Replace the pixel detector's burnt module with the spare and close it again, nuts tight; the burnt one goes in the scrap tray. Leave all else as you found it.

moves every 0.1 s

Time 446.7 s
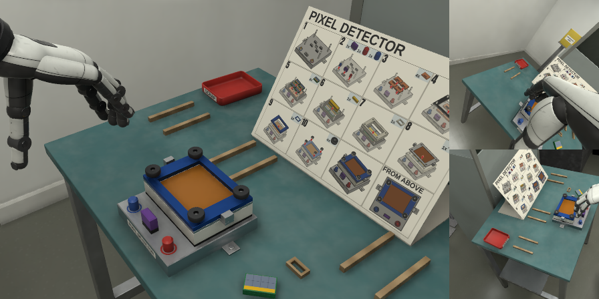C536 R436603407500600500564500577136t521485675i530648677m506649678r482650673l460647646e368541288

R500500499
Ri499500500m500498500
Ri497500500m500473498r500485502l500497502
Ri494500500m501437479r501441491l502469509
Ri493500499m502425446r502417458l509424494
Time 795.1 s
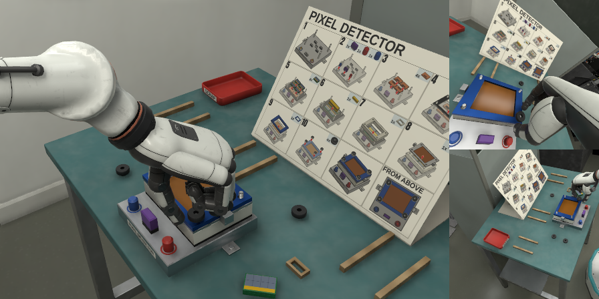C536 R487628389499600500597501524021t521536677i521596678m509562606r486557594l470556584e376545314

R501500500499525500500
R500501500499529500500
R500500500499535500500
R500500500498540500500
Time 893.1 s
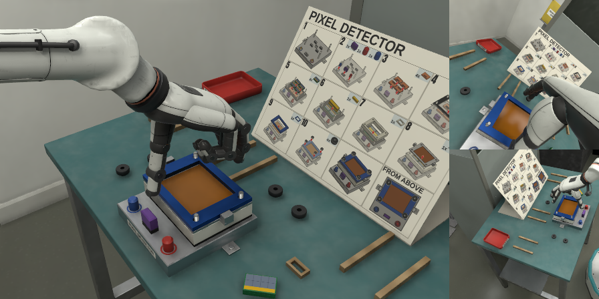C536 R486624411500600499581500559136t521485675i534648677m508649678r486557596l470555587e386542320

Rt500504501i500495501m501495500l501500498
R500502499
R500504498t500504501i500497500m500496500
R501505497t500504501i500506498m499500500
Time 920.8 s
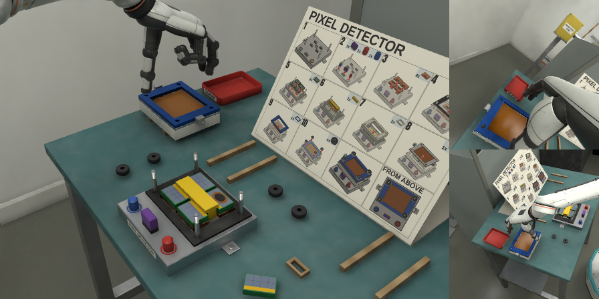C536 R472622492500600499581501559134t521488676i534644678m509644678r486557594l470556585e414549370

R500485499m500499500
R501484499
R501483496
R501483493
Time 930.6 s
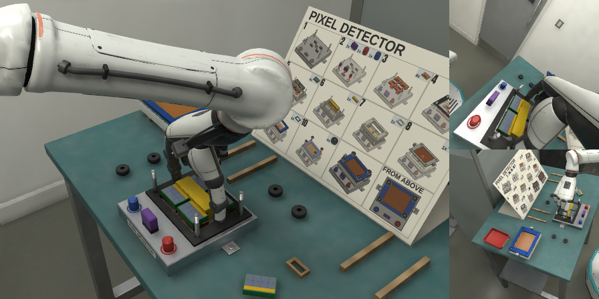C536 R485636409500600500441500580075t521500677i522632678m509562605r486557594l469556584e421543342

Rt500505500i500495500
Rt500505500i500495500
Rt500505500i500495500
Rt500505500i500495500
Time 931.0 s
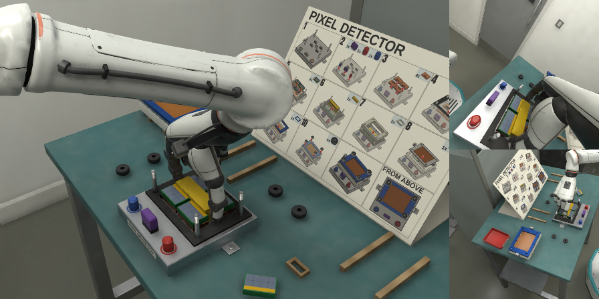C536 R485636409500600500441500580064t522507677i522625678m509562605r486557594l469556584e421543342

Rt500504500i500495500
Rt499500500i500499500
Rt500509500i500491500m500500498r500500498l501500499
Rt501519500i501482500m500499495r500500496l501500496
Rt501526498i501474498r500500496
Rm500500495r500500496l501501496
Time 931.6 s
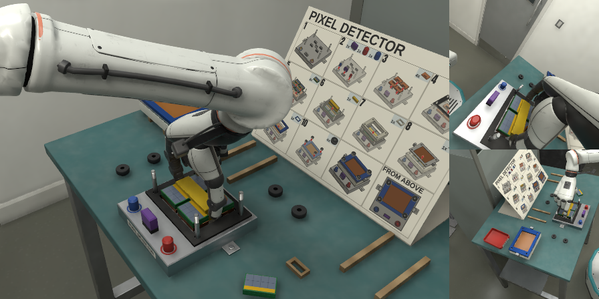C536 R485636409500600500441500580059t521511677i522622678m509561601r486557590l470556581e421543342

Rt501527498i502473498m500500495r500500496l501501496
Rm500500496r500500496
Rm500500496r500501496l500501497
Rm500500496r500501496l500501497
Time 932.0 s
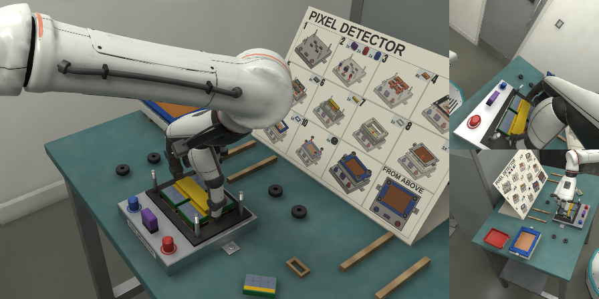C536 R485636409500600500441500580059t521511677i522622678m509561595r486557585l470557577e421543342

Rm500500496r499501496l500501497
Rm500501497r499501497l500501497
hold
Rm500502498r500502498l500501499
hold
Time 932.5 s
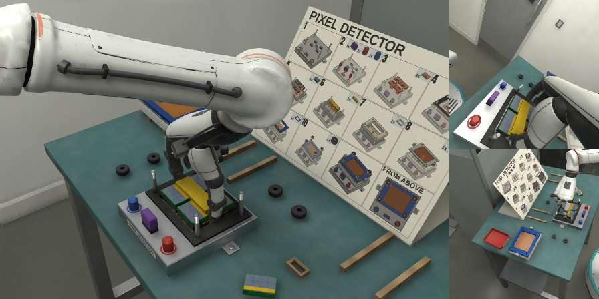C536 R485636409500600500441500580060t521511677i522622678m509564590r486559580l469559573e421543342

hold
Rr499502499
R500498500
R500497500
R500496500
R500495500
R500494500
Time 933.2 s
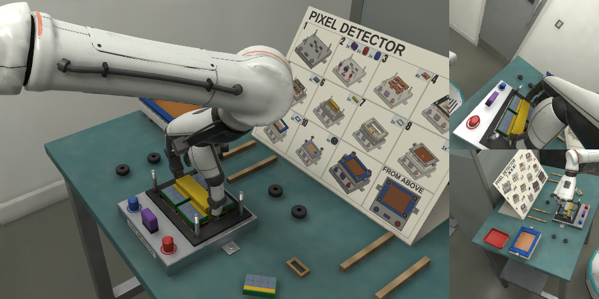C536 R486636409500600500441500580060t522511677i522622678m509564589r485561579l469560572e421543342

R500496499
R500498499
R499497499
R499497499
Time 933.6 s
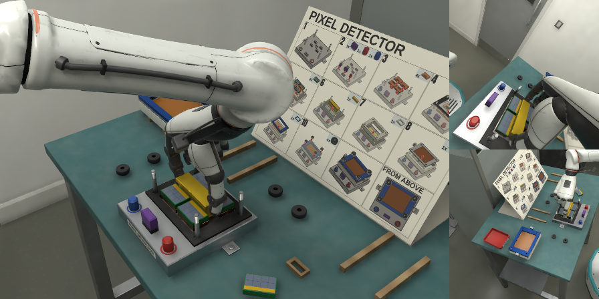C536 R486634409500600500441500580060t521511677i522622678m509564589r485561579l469560572e421543342

R499497500
R499497500
R499495500
R499494499
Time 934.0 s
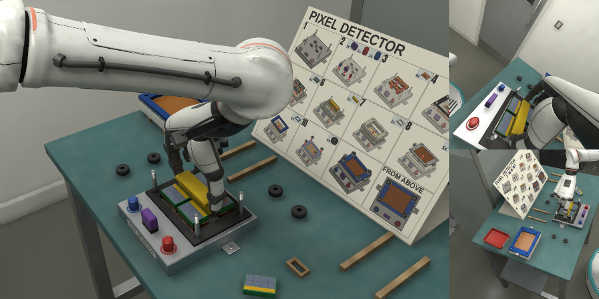C536 R485633409500600500441500580060t521511677i522622678m509564589r485561579l469560572e420543342

R499494499
R499494499
R500494500
R500493500
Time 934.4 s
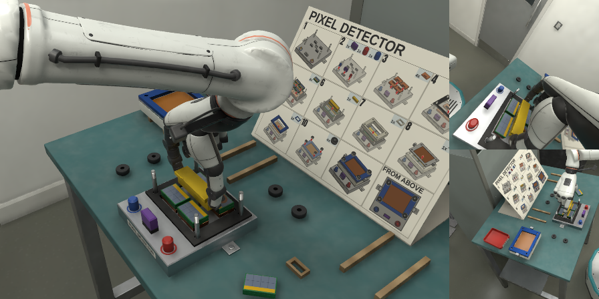C536 R485630409500600500441500580060t521511677i522622678m509564589r485561579l469560572e420542342

R499493500
R499493500
R500494499
R500494499
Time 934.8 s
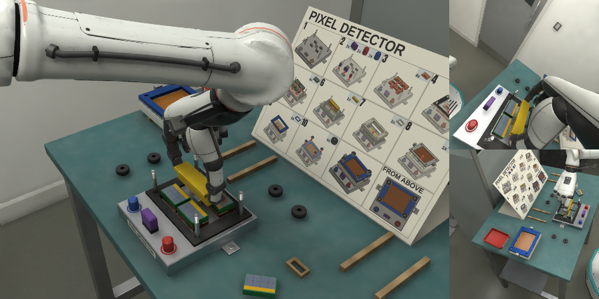C536 R485628409500600500441500580060t521511677i522622678m509564589r485561579l469560572e419542341

R500494499
R500493500
R501493500
R501495500
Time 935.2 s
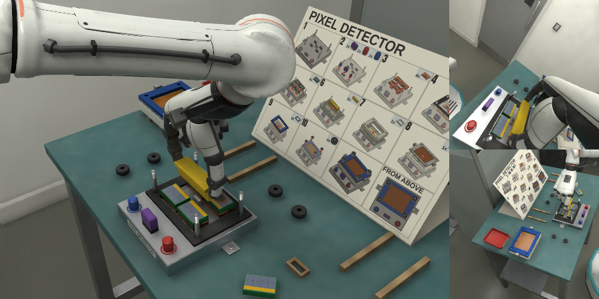C536 R486625409500600500441500580060t521511677i522622678m509564589r485561579l469560572e419542341

hold
hold
R499493499
R500487499
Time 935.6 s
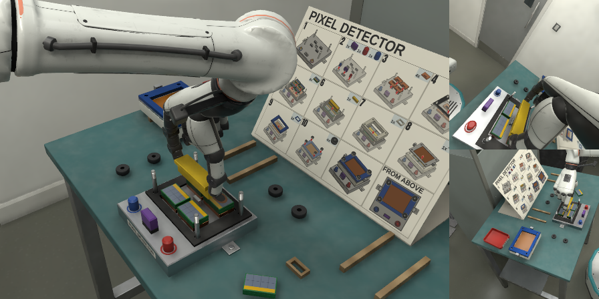C536 R486623409500600500441500580060t521511677i522622678m509564589r485561579l469560572e419542341

R504483500
R508484500
R516489500
R523494501
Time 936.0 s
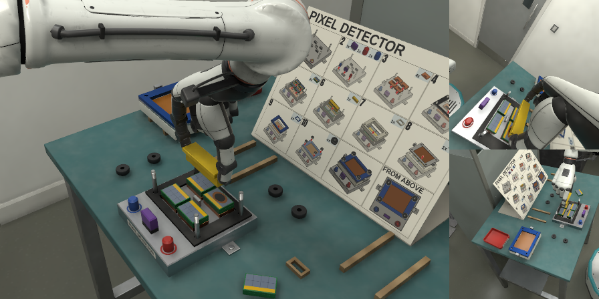C536 R491618410500600500441500580060t521511677i522622678m509564589r485561579l469560572e421543342

R529498502
R530499502
R531500503
R531501503
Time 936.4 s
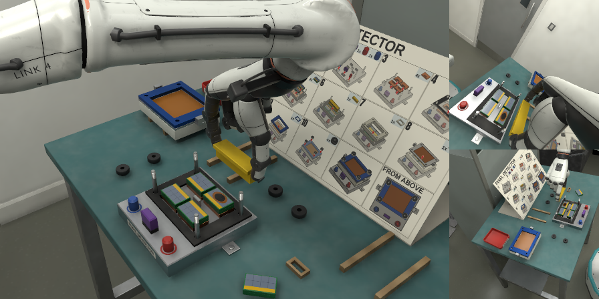C536 R505617411500600500441500580060t521511677i522622678m509564589r485561579l469560572e433547346

R529506503
R526511503
R517519502
R507526501
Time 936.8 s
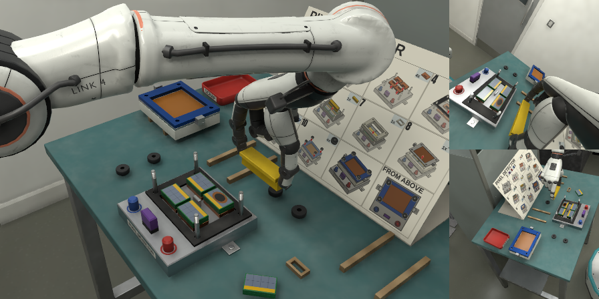C536 R515624413499600500440500580060t521511677i522622678m509564589r485561579l469560572e444553350

R501527500
R500526499
R499523498
R498519498
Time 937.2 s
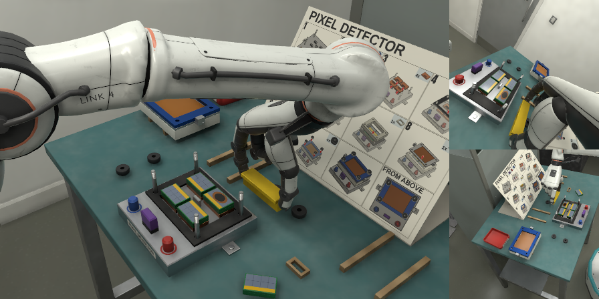C536 R515636412500600500441500580060t521511677i522622678m509564589r485561579l469560572e445554350

R499516498t502527498
R500513499
R499506499
hold
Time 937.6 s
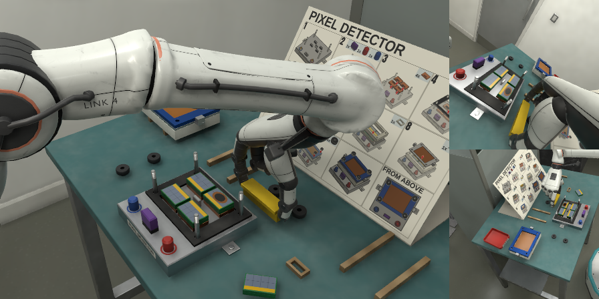C536 R515640412500600500441500580060t521511677i522622678m509564589r485561579l469560572e446555351

R499498499500500499500
hold
hold
R499500500
hold
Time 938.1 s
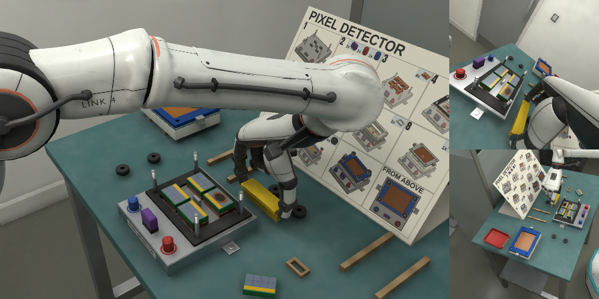C536 R515641412501600500441501580060t521511677i522622678m509564589r485561579l469560572e446555351

R500501499
R500501499
R500501499
R499501499
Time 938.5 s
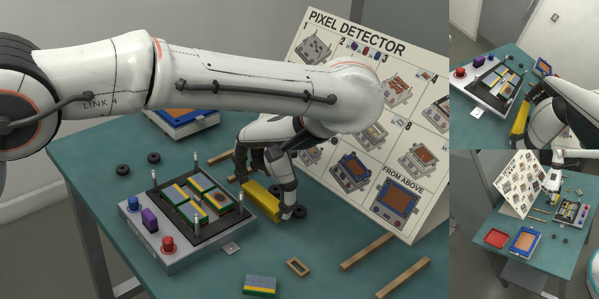C536 R515641412501600500441501580060t521511677i522622678m509564589r485561579l469560572e446555351

R499501499
R499501499
hold
hold
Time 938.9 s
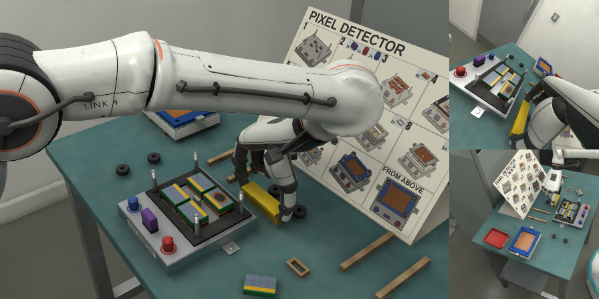C536 R515642412501600500441501580060t521511677i522622678m509564589r485561579l469560572e446555351

R499499500
R499500500
hold
R499500500
R499500500
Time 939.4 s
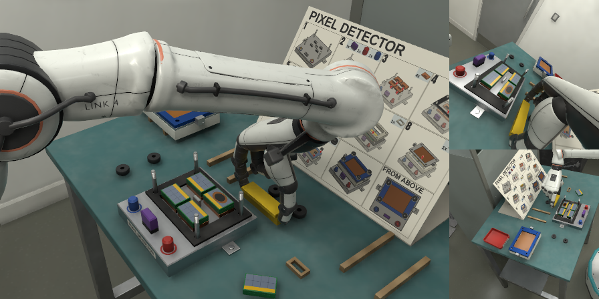C536 R515643412501600500441501580060t521511677i522622678m509564589r485561579l469560572e446555351

R499501500
hold
R499500499
R499500498
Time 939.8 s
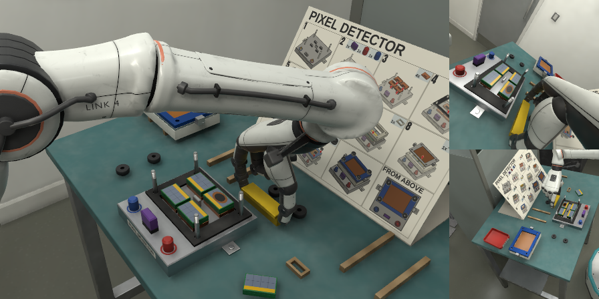C536 R515643412500600500441501580060t521511677i522622678m509564589r485561579l469560572e447555351

hold
R499500499
hold
R498501500
R499499499
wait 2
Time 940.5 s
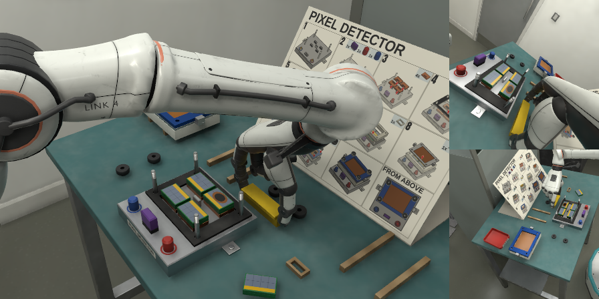C536 R515644412500600500441500580060t522511677i522622678m509564589r485561579l469560572e446555351

R499499500
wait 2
Rt501515500i500485500
Rt500501500i500499500
Rt500499500i500501500
Rt500499500i501501500
Rt500499500i500501500
Rt500498500i500502500
Rt500492500i500508500m500499505r500498503l500499502
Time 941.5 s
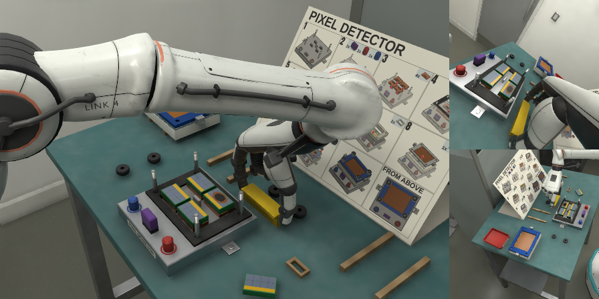C536 R515644412501600500441501580066t522507677i522626678m509564590r485561580l469560573e446555351

Rt500491500i500509500m500499508r501495505l501497507
Rm500500508r500498508l500498504
Rt500498500m500500508r500499505l501498507
Rm500499507r500500504l501499506
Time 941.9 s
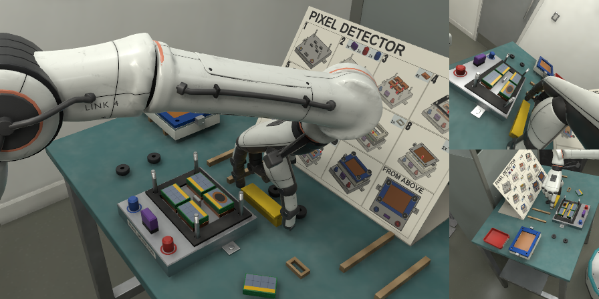C536 R515644412501600500441501580078t521499677i522634678m509562601r486557588l469556581e446555351

Rm500499505r500500503l501499505
Rm500500503r500500503
Rr500500503l501500501
Rm500500501r500500503
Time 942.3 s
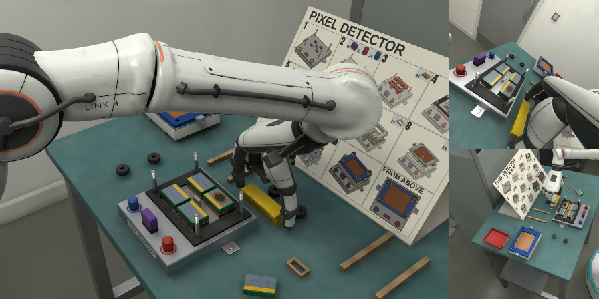C536 R515644412501600500441501580077t521499677i522634678m509562605r486557591l470556584e446555351

R499497499l500500501
R499492499e500492500
R499484499r500500501e500484500
R499477500e500479500
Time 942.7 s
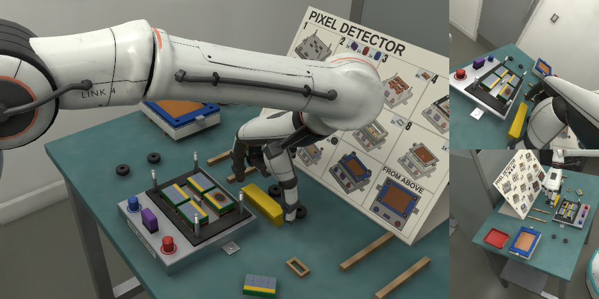C536 R515639412501600500441501580077t521499677i522634678m509562605r486557594l470556585e446551351

R499473500e499479500
R499475500e499479500
R499477499e500479500
R499478499e500479500
